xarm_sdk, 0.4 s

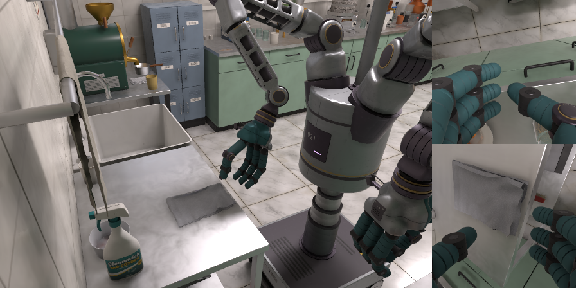R 556 0 956, 57 12 -82, -79 -19 -58, 91, tips 0 -61 232, 37 59 235, 0 58 235, -37 59 235. L 396 542 1005, 0 0 -100, -99 17 0, 10, tips 0 21 232, 37 -17 235, 0 -17 234, -37 -18 234. Camera 1034 856 1695, -36 -78 -52, -91 42 0
right.set_servo_cartesian([556.1, 0.2, 955.7, -144.7, -0.7, -77.2])
right.set_gripper_position(385)
right.move_thumb(0.0, -61.3, 231.9)
right.move_index(36.8, 58.8, 235.1)
right.move_middle(0.0, 58.4, 234.8)
right.move_ring(-36.8, 58.6, 234.7)
left.set_servo_cartesian([396.4, 542.3, 1004.6, 179.9, 0.1, -99.9])
left.set_gripper_position(41)
left.move_thumb(0.0, 20.7, 231.6)
left.move_index(36.8, -17.3, 234.6)
left.move_middle(0.0, -17.4, 234.3)
left.move_ring(-36.8, -17.7, 234.3)

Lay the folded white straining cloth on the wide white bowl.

right.set_servo_cartesian([562.5, 1.1, 919.0, -136.8, -0.7, -86.5])
right.set_gripper_position(390)
right.move_thumb(0.0, -61.7, 232.0)
right.move_index(36.9, 59.1, 235.1)
right.move_middle(0.0, 59.2, 234.8)
right.move_ring(-36.9, 58.8, 234.8)
left.set_servo_cartesian([396.3, 542.3, 1004.6, 179.8, 0.0, -99.9])
left.set_gripper_position(44)
left.move_thumb(0.0, 20.0, 231.8)
left.move_index(36.9, -18.0, 235.4)
left.move_middle(0.0, -17.5, 234.2)
left.move_ring(-36.9, -17.8, 234.2)
